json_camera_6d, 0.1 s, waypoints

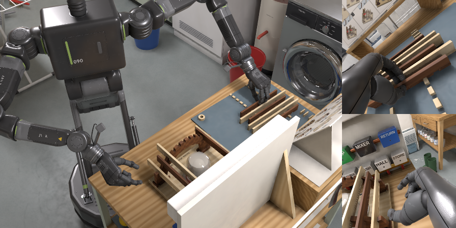R -114 203 1326, 81 25 52, 22 70 -68, 30, tips 15 16 124, 15 78 126, 7 44 74, -10 40 66, -21 39 60. L 381 -61 1710, 18 81 56, -59 -36 72, 8, tips 15 -37 123, 23 -60 125, 6 -60 124, -10 -40 65, -21 -39 59. Base. Camera 2107, -2 -69 -72
{"right": {"position": [-0.114, 0.203, 1.326], "rotation": [0.540, -0.664, -0.518, 0.218, 0.705, -0.675], "gripper": 0.030, "thumb": [0.015, 0.016, 0.124], "index": [0.015, 0.078, 0.126], "middle": [0.007, 0.044, 0.074], "ring": [-0.010, 0.040, 0.066], "little": [-0.021, 0.039, 0.060]}, "left": {"position": [0.381, -0.061, 1.710], "rotation": [-0.789, 0.456, -0.411, -0.588, -0.364, 0.723], "gripper": 0.008, "thumb": [0.015, -0.037, 0.123], "index": [0.023, -0.060, 0.125], "middle": [0.006, -0.060, 0.124], "ring": [-0.010, -0.040, 0.065], "little": [-0.021, -0.039, 0.059]}, "base": [0.000, 0.000, 0.000]}

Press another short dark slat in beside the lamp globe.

{"right": {"position": [-0.114, 0.203, 1.326], "rotation": [0.542, -0.657, -0.524, 0.215, 0.711, -0.670], "gripper": 0.030, "thumb": [0.015, 0.016, 0.124], "index": [0.015, 0.079, 0.126], "middle": [0.007, 0.044, 0.074], "ring": [-0.010, 0.040, 0.066], "little": [-0.021, 0.039, 0.060]}, "left": {"position": [0.380, -0.058, 1.715], "rotation": [-0.789, 0.457, -0.412, -0.588, -0.364, 0.722], "gripper": 0.001, "thumb": [0.016, -0.043, 0.121], "index": [0.023, -0.056, 0.124], "middle": [0.006, -0.057, 0.123], "ring": [-0.010, -0.041, 0.063], "little": [-0.021, -0.039, 0.057]}, "base": [0.000, 0.000, 0.000]}
